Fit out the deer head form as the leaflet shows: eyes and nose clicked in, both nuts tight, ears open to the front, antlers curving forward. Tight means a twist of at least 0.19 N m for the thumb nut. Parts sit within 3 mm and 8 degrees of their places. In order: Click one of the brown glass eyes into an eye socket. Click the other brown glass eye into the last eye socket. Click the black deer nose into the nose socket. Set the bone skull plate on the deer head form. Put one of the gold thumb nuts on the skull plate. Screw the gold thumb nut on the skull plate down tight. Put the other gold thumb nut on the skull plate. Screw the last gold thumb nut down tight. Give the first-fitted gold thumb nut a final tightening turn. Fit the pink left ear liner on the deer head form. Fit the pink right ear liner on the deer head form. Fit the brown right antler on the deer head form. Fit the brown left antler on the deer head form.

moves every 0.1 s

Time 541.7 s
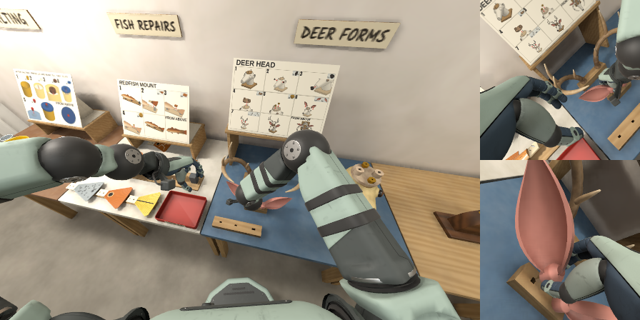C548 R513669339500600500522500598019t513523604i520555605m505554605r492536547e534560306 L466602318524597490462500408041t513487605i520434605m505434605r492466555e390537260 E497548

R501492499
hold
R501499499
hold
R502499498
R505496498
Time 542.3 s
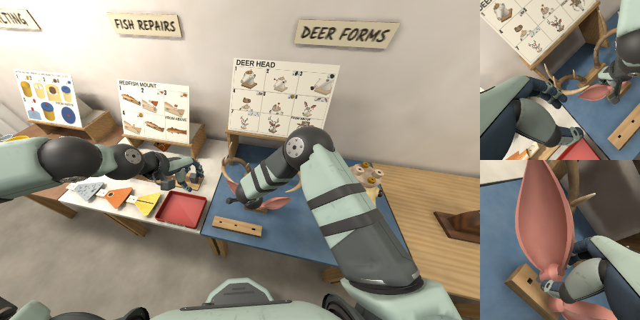C548 R513667338500600500522500598019t513523604i520555605m505554605r492536547e534558306 L466602318524597490462500408041t513487605i520434605m505434605r492466555e390537260 E497548

R510493497
R517489496
R522484496
R524477497
R524472499
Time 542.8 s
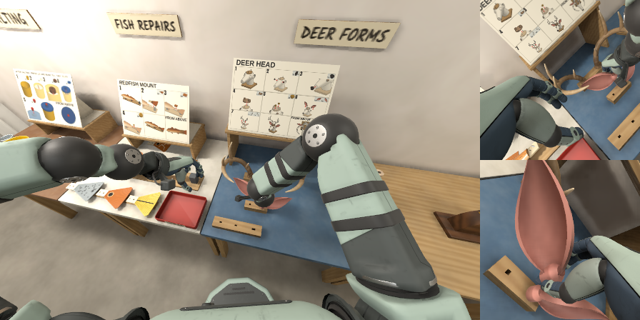C548 R521660337500600500522500598019t513523604i520555605m505554605r492536547e541551305 L466602318524597490462500408041t513487605i520434605m505434605r492466555e390537260 E497548

R521469501
R518466502
R513465502
R509464502e521475484
R506463503
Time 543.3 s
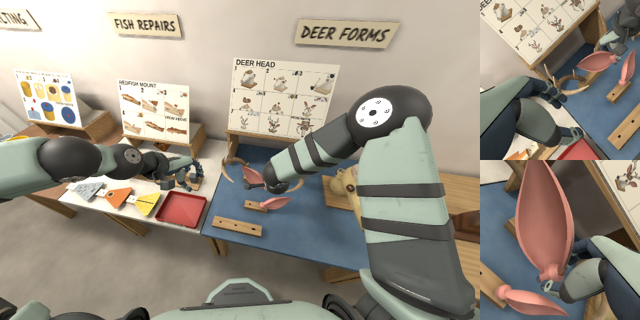C548 R529641339500600500522500598019t513523604i520555605m505554605r492536547e552535298 L466602318524597490462500408041t513487605i520434605m505434605r492466555e390537260 E497548

R504462504
R505462503
R508464502
R514468499
R521471496
